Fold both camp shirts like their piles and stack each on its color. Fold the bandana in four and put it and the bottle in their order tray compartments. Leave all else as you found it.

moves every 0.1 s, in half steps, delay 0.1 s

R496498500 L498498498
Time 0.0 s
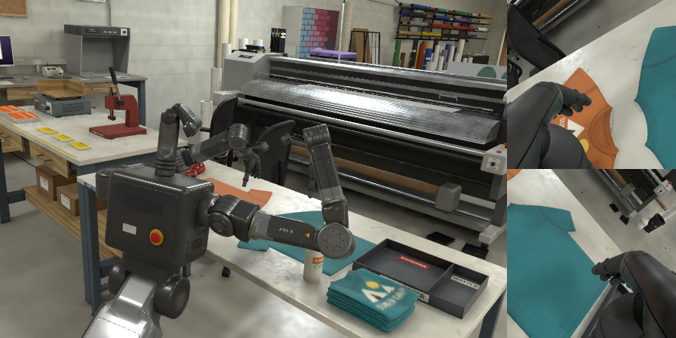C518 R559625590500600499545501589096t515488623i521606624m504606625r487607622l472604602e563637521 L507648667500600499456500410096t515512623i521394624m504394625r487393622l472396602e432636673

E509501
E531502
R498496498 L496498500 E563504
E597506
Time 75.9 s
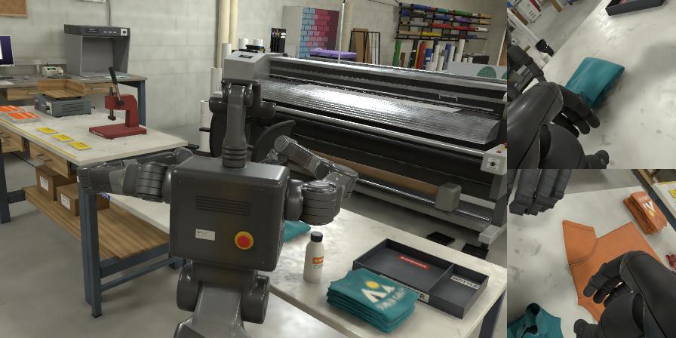C518 R511658665501600500405501532028t515525624i521568625m504568625r488568622l473571609e578619596 L478662631515599496405513473028t515475624i521432625m504431625r488431621l473429609e377628596

R527498490500502500500 L516496499500488500500
R550496483 L528496496498480502500
R563498481498504502500 L536496497496472503500
R571500479498504502500 L539498502496466503500
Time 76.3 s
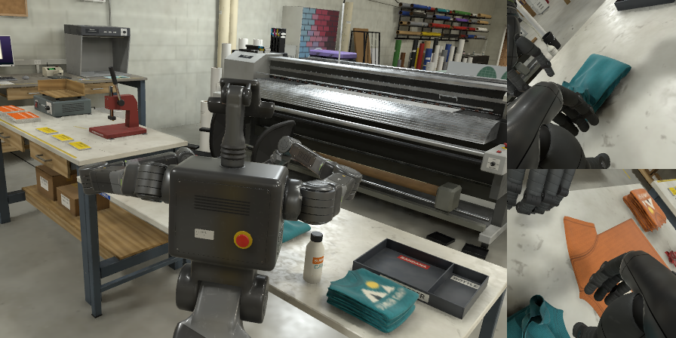C518 R519658663501600500406501533036t515521624i521572625m504572625r488573622l473574609e584620594 L482662631514599497408512462036t515479624i521428625m504428625r488427621l473425609e380629599

R571502479496506501500 L540498504496464503500
R569500479498506500500 L542498504496464503500
R565498480498506500500e543498471 L543498501498462502500
R564500483498504500500e539498471 L547498498498462502500
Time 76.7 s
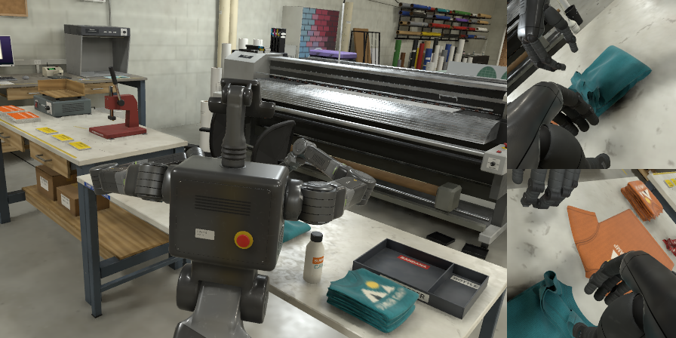C518 R532658660500600498407501537036t515521624i521572625m504572625r488573622l473575609e594622588 L489662632513599497420509440036t515479624i521428625m504427625r488427621l473425609e388632605

R560500483498504500500e534498475 L547500498498462500500
R556504484496504501500e532504475 L547502500496464501500
R554504485498506500500e530504475 L547502500496462503500
R550504485498506500500e526504476 L549500498496462503500
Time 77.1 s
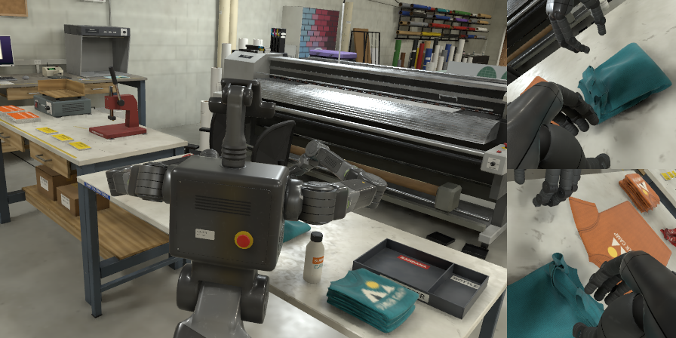C518 R543659657500600497408501540036t515521624i521572625m504572625r488573622l473575609e600622583 L498663633513599498437507422036t515479624i521428625m504427625r488427621l473425609e400636612

R546500486498506502500e522502477 L549498498498462502500
R544500487e520502479 L548500496498462502500
R541502489498504500500 L550500496496464503500
R539504490498506500500 L551502498496464503500
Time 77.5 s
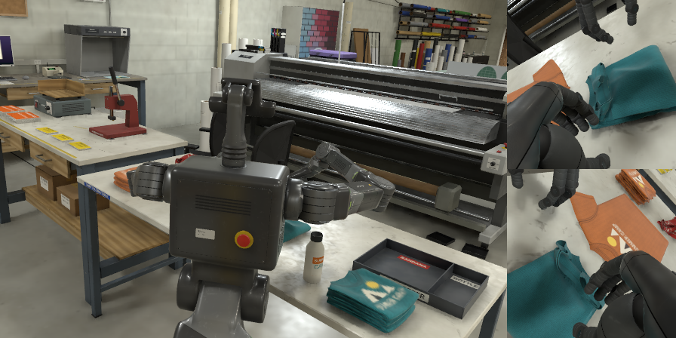C518 R552660655499600496410500543036t515521624i521572625m504572625r488573622l473575609e605622578 L508663632512599500458504409036t515479624i521428625m504427625r488427621l473425609e416638618

R533504491496506501500 L553502499496464503500
R529504492498506500500 L553502499496462503500
R525506493498504500500 L554500497496462503500e594496511
R521506494498504500500 L552500495496462503500e590482510
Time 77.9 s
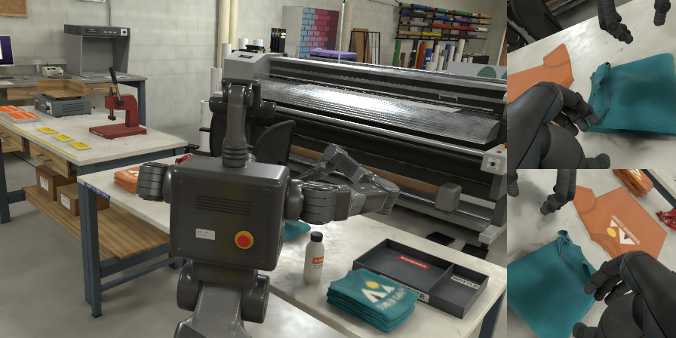C518 R558661654498600494411501546036t515521624i521572625m504572625r488573622l473575609e607623575 L518664633510599499482501402036t515479624i521428625m504427625r488427621l473425609e434638620

R517508494498504500500 L552500495498464502500e584470509
R514510497498498500500 L552504493498466500500e580468504
R512518500498488500500 L552512495498466500500e578468500
R508530500500478500500 L554528493500466500500e576470494
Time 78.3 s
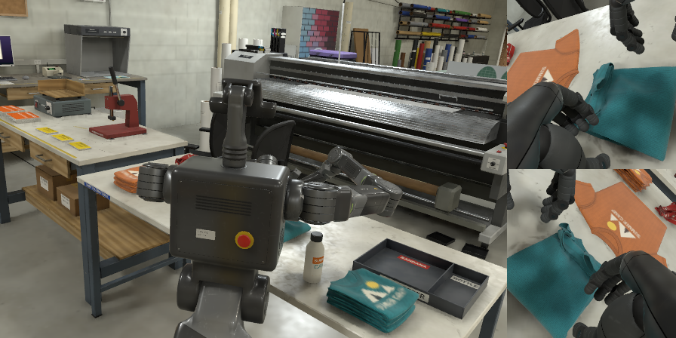C518 R562664653497600493411501545036t515521624i521572625m504572625r488573622l473575609e608624575 L529665632509600500505499400036t515479624i521428625m504427625r488427621l473425609e450633621

R504542501500472500500 L556542494500468500500e578470490
R504552499500470500500 L556554492500470500500e575474486
R502556500500472500500 L551556491500472500500e572480483
R502548500500478500500 L539548492502478500500e559494481
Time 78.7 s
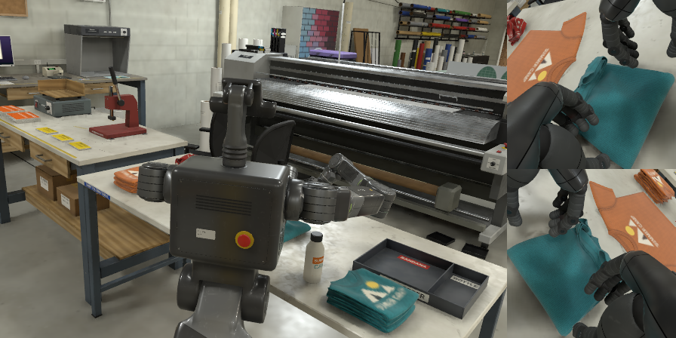C518 R563674654498600492404500527036t515521624i521572625m504572625r488573622l473575609e603628578 L539675631508600502526499403036t515479624i521428625m504427625r488427621l473425609e464628619

R498532498500484500500 L529534492502484500500
R498516498 L515516495
R497504496502496498500 L504504497
L498498498500500498500
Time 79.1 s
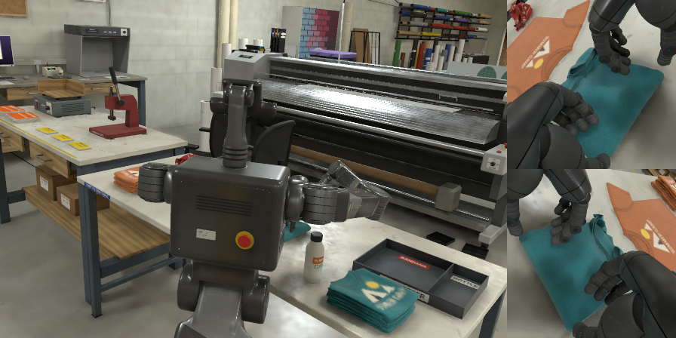C518 R563678654499600492402500520036t515521624i521572625m504572625r488573622l473575609e601630580 L544679630508600503533500406036t515479624i521428625m504427625r488427621l473425609e470629617

R498496498
hold
hold
hold
R496496499 L494498501
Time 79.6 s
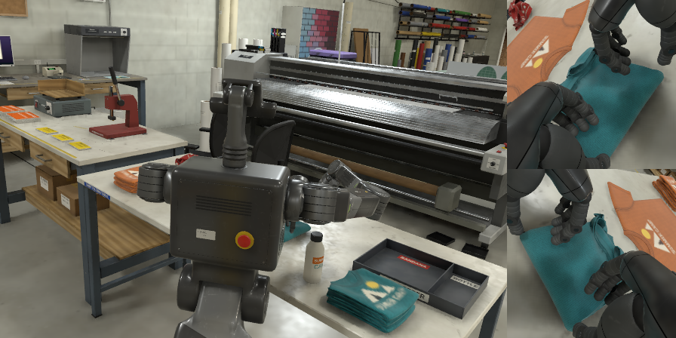C518 R563678654499600493402501520036t515521624i521572625m504572625r488573622l473575609e601630580 L544679630509600503533499406036t515479624i521428625m504427625r488427621l473425609e470629617

L492498502
hold
R496498499
hold
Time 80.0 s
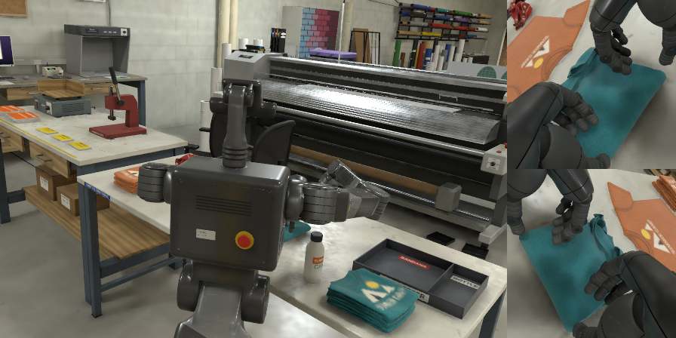C518 R563678654499600493402501520036t515521624i521572625m504572625r488573622l473575609e601630580 L543680631509600503533499406036t515479624i521428625m504427625r488427621l473425609e469629617

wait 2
R497504496500500502500 L497502496500500502500
R497508496503500504500 L497506496503500504500
R499510494505500503500 L497508495503500505500
R499508496505500503500 L497508496503500505500
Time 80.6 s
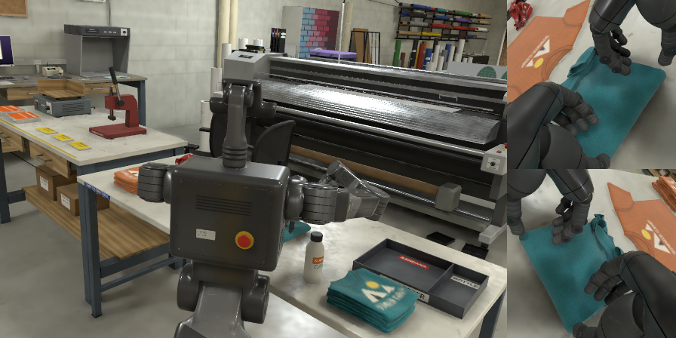C518 R562679654498600494402499520036t515521624i521572625m504572625r488573622l473575609e601631579 L543681630507600503533501406036t515479624i521428625m504427625r488427621l473425609e470629617

R497510495505502503500 L497508495
R495510495 L497510496503500504500
R497510495504500501500 L497510495503500504500
R497510495505500503500 L497510495503500505500
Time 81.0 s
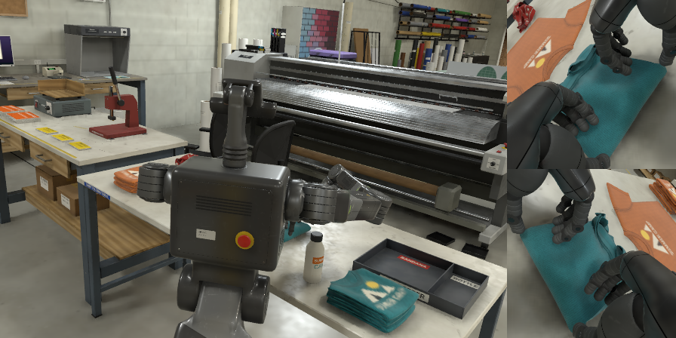C518 R562682653496600496402497521036t515521624i521572625m504572625r488573622l473575609e602633577 L543683630504600505533503406036t515479624i521428625m504427625r488427621l473425609e471630616

R499512494505500503500 L497510495
R497510495505500503500 L497510496503500504500
R497508495505500503500 L497510496503500504500
R494510493 L497510496503500505500
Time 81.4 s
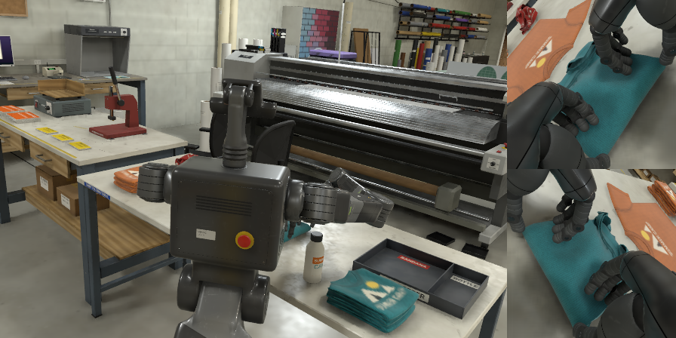C518 R562684652494600499402494520036t515521624i521572625m504572625r488573622l473575609e604635575 L542685629501600507533506406036t515479624i521428625m504427625r488427621l473425609e473631615

R496512493505502503500 L497510495501500506500
R497510495 L497510495501500506500
R497510495505500503500 L497510496
R495508495 L497508496503500504500
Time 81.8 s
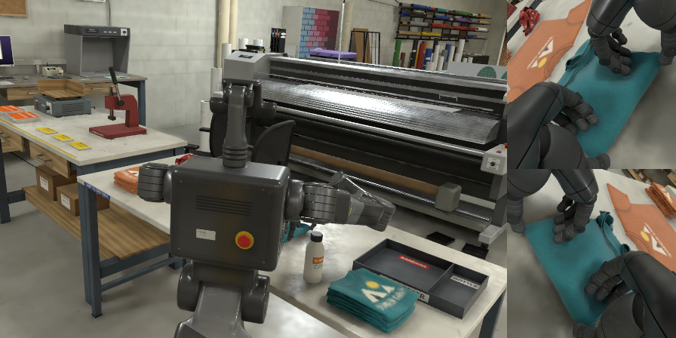C518 R562686651492600502403492521036t515521624i521572625m504572625r488573622l473575609e605637573 L542687629498600508532508406036t515479624i521428625m504427625r488427621l473425609e474632614

R497506495502500502500
L498500498
hold
hold
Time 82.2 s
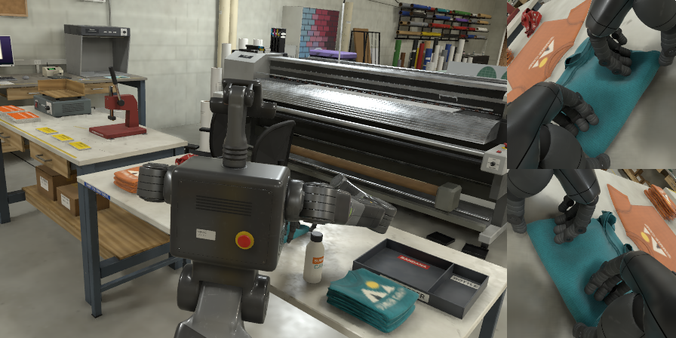C518 R561688651491600503403491521036t515521624i521572625m504572625r488573622l473575609e605637572 L542688629496600509532509406036t515479624i521428625m504427625r488427621l473425609e475632613

hold
R498500498 L498500498
R498502498 L498502498
R498504498 L498504498
R496506499 L498506498
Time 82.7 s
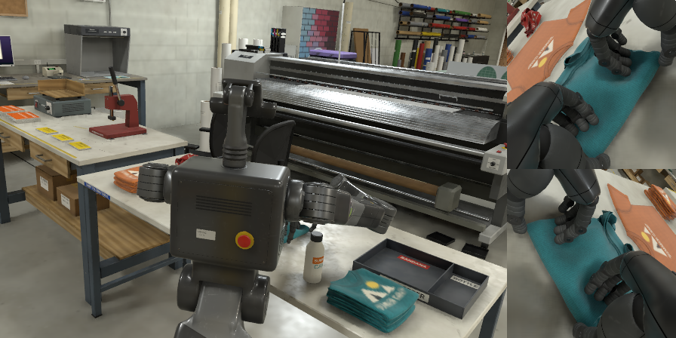C518 R561688651491600503403491521036t515521624i521572625m504572625r488573622l473575609e605638573 L542689629496600509532509406036t515479624i521428625m504427625r488427621l473425609e475633613

R496506499 L498506498
L498506498
Rm501501501
Ri501501501
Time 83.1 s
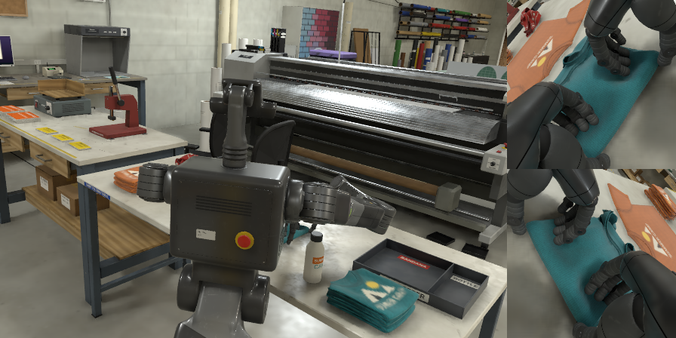C518 R561689651491600503403490521036t515521624i521572625m504572625r488573622l473575609e604638573 L542690629496600509532510406036t515479624i521428625m504428625r488427621l473425609e475633613

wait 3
Rm500502501
Ri500501500 Li500500501
Rr500500499
Rm499502501
hold
Ri499501500r500500501 Li500499500
hold
hold
Lm501500501
hold
Li500499499
Rm501501500
Rt500504500i500495500m501495500r500495500l500496500 L496502501t500496500i500505500m500505500r500504500l500505500
R496502501m500495500r500494500 L495502503i500503500m499506499
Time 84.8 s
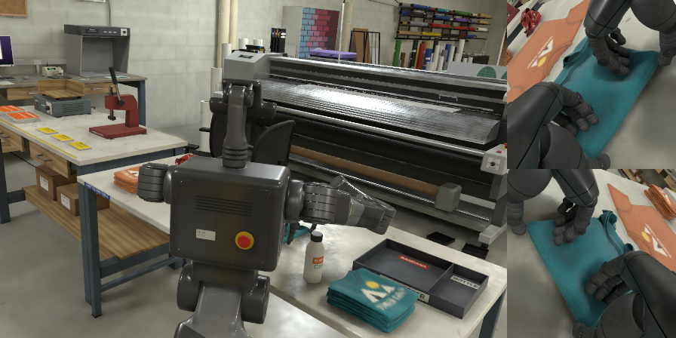C518 R561689651491600503403490521036t515521624i521573625m504572625r488573622l473574609e604638573 L542690629496600509532510406036t515479624i521427625m505428626r488427621l472425609e475633613

R492502502t500504500i500495500m500495500r500494500l500496500 L493502506t500496500i500504500r499504500l500506500
R493502504t500504500i500494500m500495500r500494500l500495500 L493502506t500496500i500505500m500505500r499504500l500505500
R493502504i500494500m500495500r500494500l500495500 L493500506m500504500r500504500l500505500
R493502504t499503500i500494500m500495500r500494500l500495500 L491500506t500497500i500504500m500504500r500504500l500505500
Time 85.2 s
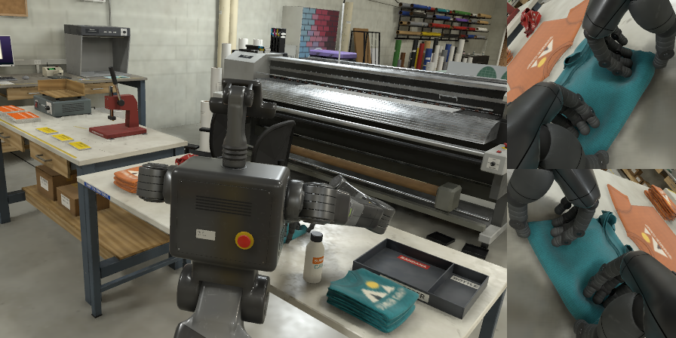C518 R560689652491600503403490521025t516526624i521566626m504566625r488565622l472568609e604638574 L541690630496600509532510406025t515474624i521434625m504434625r487433621l472433609e474633614

R493504504t499504500i500494500m500495500r500494499l500494500 L491502506t500496500i500504500m500505500r500504500l500505500
R493502504i500494500m500496500r500494499l500494500 L491502506t500496500i500504500r500504500l500505500
R493502504t500505500i500494499m500496500r500494500l500494500 L493502506t500496500i500504500m500504500r500504500l500505500
Rt500505500i500493499m500496500r500495500l500494500 Lt500495500i500504500m500505500r500504500l500505500
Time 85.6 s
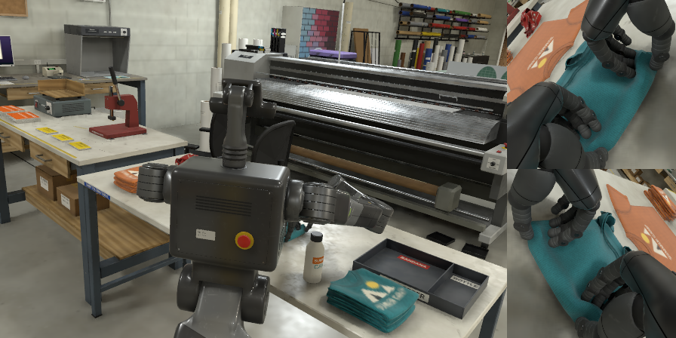C518 R559689652491600503403490521016t515529624i521559626m504560625r488558621l472561609e603638574 L540690631497600509532510406017t516471624i521439625m504439625r487438621l472439609e473633614

R498504500t500506500i500494500m500496501r500495500l500494500 Lt499495500i500504500r500504500l500505500
Rt500506500i500495500m500496501r500494500l500494500 L496504499t499494500i500504500m500505500r500504500l500505500
Rt500507499i500493499m500495500r500494500l500494500 Lt499494500i500504500m500505500r500504500l500505500
Rt500509499i500492498m500494499r500494499l501495500 Lt499493499i500505500m500505500r500504500l501505500
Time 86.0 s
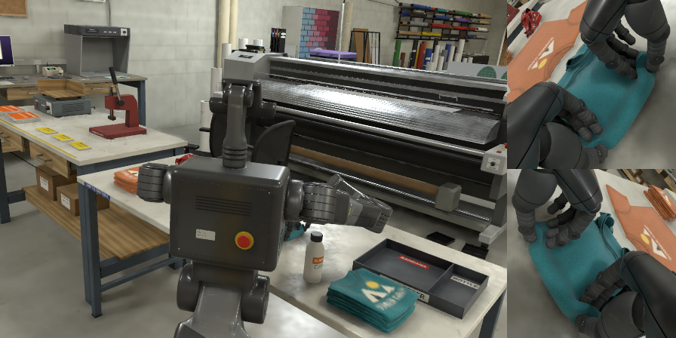C518 R558688653491600503403490520009t515532625i521555626m504556626r487552622l472553610e603638575 L540690632497600509532510406009t516467625i521443625m504443626r487443621l472446609e473633614

Rt500504499m500496499 Lt499492499i500505500m500501500r500505500l501505500
Rt500509498i499495499 L497504496t499492499i500506499r500505500
R502504498t500514496i499493498m500496498 Lt499492499i500507499r500505500
Rt500516495i499492497r500499500 Li500507498m500501499r500505500
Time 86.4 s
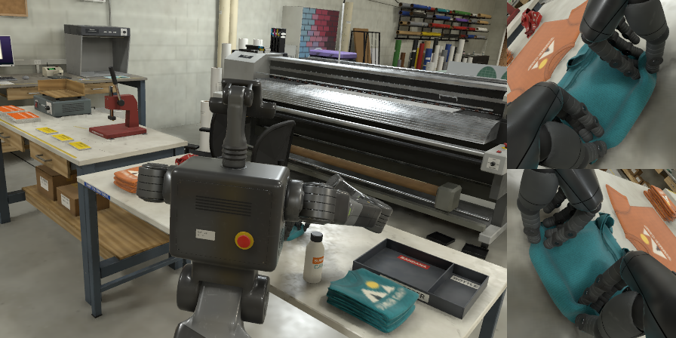C518 R558688653491600503403490520006t516532626i521552626m504554626r487548622l473549610e603638575 L540690632497600509532510406003t517462625i522446626m504443626r487449622l473451609e473633614

Rm500495498 Lt499493498i499504499m500503499r500503500l500499500
Lt499489496i499506497m500505498r500502500
Rt500515496 Lt499486495i499507497
hold
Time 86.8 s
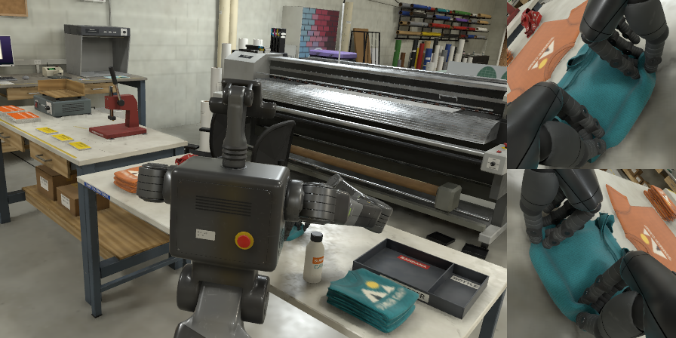C518 R558688653491600503403490521004t516534625i522552626m503554626r487548622l473549610e603638575 L540690632497600509532510406000t516460625i522447626m504445625r487452622l473451609e473633614

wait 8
R500498500 L496498499
R500492502497500496500t501523492i498487495m501493497 L494490499497500496500t501480492i498512495m501506498
R496480503495500495500t503534484i497481491m501490495 L490478502497502495500t503469485i498518492m501509496
R491470506495500495500t504538481i497478489m501489494 L489468504497502495500t504466481i497521490m501509495
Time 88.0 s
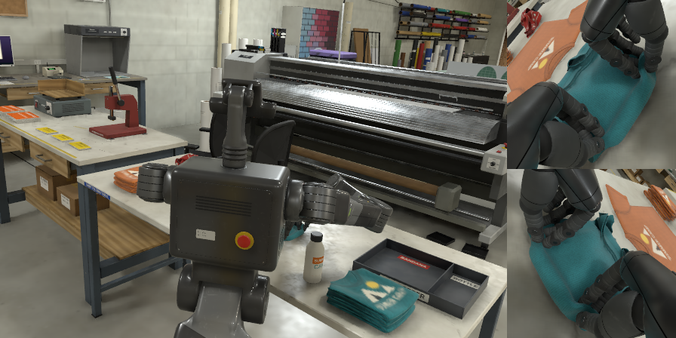C518 R558688653492600502403492521003t516535625i521553626m504553626r487548622l473549610e602637576 L540689632498600508532508406000t515458624i521446626m504447625r487453622l473450609e471633615

R488460509495500497500 L487462507497502495500i500522490
R484460512497500496500i496478490 L487460507497500495500t506467482m501508496
R484458512497500496500 L484460510
R482460512497500495500 L484462512497500496500t505470483
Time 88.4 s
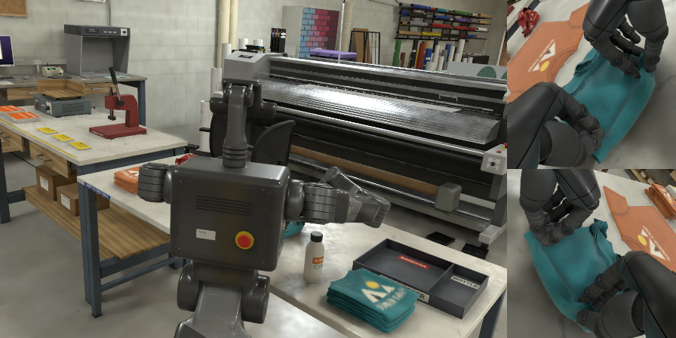C518 R556681655494600499402494521002t516536625i522553626m503552625r487548622l473549610e600634579 L538682633501600506532505405000t514454623i522447626m504447624r487453622l473450609e467630618

R482460512497500495500t504537481i497477489 L482462514495500497500
R479462515497500496500 L481462516495500497500e476474513
R477462517497500496500i497477489 L479462517497500496500e475462516
R477462519497500496500 L477462519497500496500e473454518
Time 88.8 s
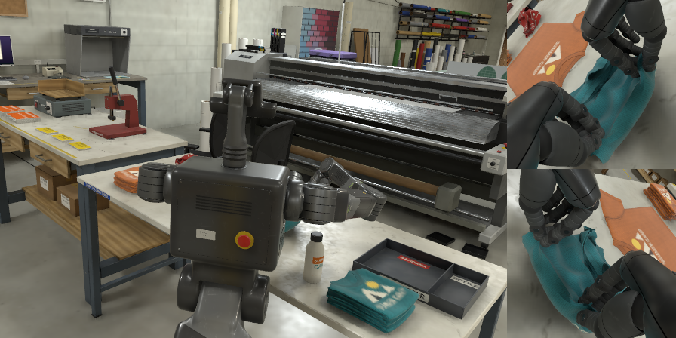C518 R553674658497600497402497521002t516536625i523553626m503552625r487547622l473549610e597629583 L535675636503600504532502405000t514454623i522447626m505447625r487453622l473450609e463625620

R477466517497500495500 L475466519497500496500e473462516
R479470517 L475470519497500496500e472464512
R481476514497500496500 L479476515497500496500e475466509
R486482509 L482482510e481470508
